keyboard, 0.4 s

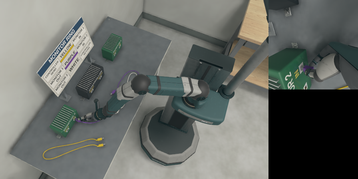R -306 1408 495, -97 12 -23, 8 98 19, 2, tips 18 35 124, 16 58 125, 7 45 63. Base. Camera 1454, 3 89 46, 100 -3 0

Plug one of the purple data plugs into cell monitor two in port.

> a1 x2
